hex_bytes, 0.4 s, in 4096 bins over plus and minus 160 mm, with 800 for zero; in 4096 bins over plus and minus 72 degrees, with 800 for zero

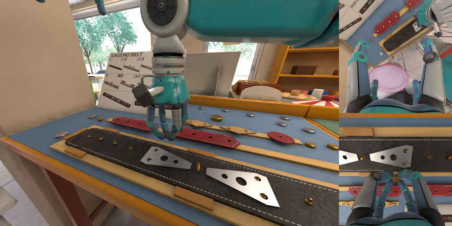R -2 141 223, 0 100 0, -40 0 91, 15, tips 0 -14 123, 15 0 123, 0 15 123, -13 0 123. L -172 -123 265, 0 100 0, 98 0 -19, 126, tips 0 73 123, 73 0 123, 0 -73 123, -73 0 123. Base. Camera 1059, 0 38 92, 100 0 0

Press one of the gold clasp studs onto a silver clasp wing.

9717F38BD800800800FEA800800800800800800800800800800800800800800800800800800000800800800800800800800800800800800800800800800
